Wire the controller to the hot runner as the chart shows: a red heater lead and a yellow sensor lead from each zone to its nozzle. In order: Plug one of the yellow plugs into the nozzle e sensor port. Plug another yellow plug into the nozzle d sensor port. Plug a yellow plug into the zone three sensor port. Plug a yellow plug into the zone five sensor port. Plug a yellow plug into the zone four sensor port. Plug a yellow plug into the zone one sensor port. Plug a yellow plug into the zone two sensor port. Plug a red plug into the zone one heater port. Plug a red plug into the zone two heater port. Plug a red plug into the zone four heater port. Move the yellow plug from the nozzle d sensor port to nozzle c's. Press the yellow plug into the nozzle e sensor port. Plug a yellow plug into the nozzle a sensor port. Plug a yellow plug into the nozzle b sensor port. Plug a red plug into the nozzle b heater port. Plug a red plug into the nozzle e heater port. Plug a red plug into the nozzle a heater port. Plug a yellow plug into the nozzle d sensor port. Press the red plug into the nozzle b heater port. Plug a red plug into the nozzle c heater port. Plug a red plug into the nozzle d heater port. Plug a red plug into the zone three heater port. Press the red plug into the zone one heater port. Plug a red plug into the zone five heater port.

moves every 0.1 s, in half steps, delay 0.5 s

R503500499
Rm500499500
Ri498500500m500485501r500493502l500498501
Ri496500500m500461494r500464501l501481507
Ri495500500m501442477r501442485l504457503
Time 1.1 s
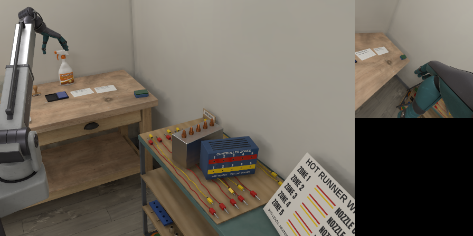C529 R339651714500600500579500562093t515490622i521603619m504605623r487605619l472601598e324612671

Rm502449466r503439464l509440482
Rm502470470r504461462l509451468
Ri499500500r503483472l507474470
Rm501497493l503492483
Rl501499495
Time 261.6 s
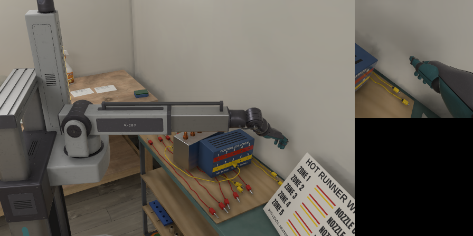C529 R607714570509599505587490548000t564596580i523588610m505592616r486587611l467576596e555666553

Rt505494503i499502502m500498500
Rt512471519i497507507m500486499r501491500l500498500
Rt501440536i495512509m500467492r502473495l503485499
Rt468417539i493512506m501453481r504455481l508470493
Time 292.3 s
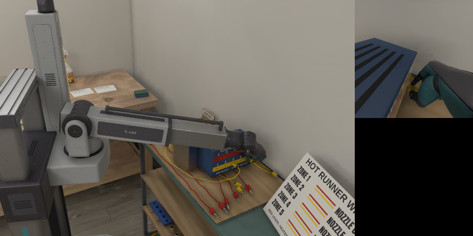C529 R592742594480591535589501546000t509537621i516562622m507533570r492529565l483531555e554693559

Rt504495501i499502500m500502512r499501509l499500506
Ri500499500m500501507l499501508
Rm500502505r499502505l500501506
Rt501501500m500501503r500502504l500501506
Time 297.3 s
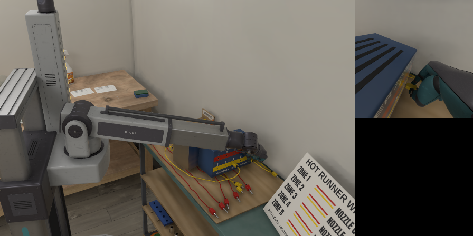C529 R593743593481593532586500551000t512541620i516561622m507532571r492529564l483531557e555693559

hold
R493502514502498501500
R488502521
R488502521
R492502516t510535476m500500499
R494502508
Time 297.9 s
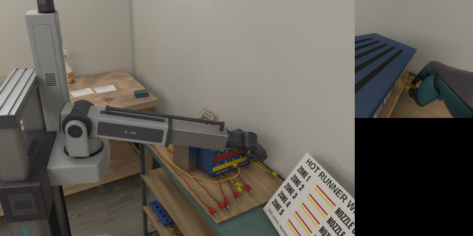C529 R593743592481593532586500551000t513540620i516561622m507532571r492529564l483531557e555693559

R500500500
R500500500
hold
hold
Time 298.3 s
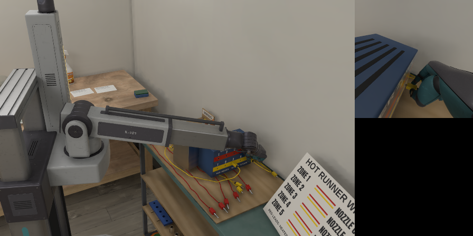C529 R592743594481593532586500551000t511541620i516562622m507532571r492529564l483531557e555693560

hold
hold
hold
hold
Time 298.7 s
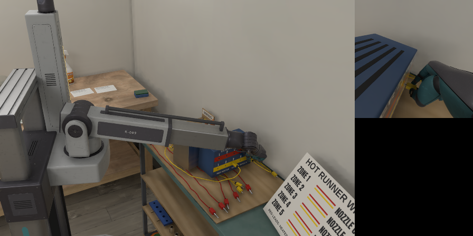C529 R592743593481593532586500551000t512541620i516562622m507532570r492529564l483531557e555693560

hold
hold
hold
hold
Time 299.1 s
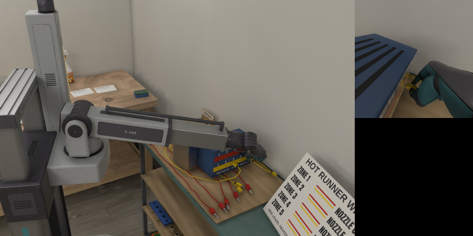C529 R592743593481593532586500551000t512541620i516562622m507532570r492529564l483531557e555693559

hold
hold
R496502502
R494502501
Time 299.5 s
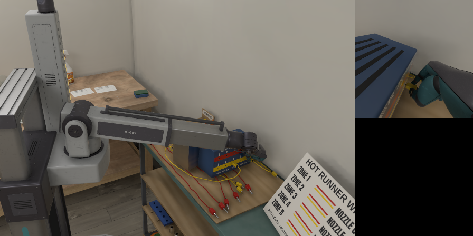C529 R592743593481593532586500551000t512541620i516562622m507532570r492529564l483531557e555693559

R493500503t509534477
R493500503
R493500503
hold
hold
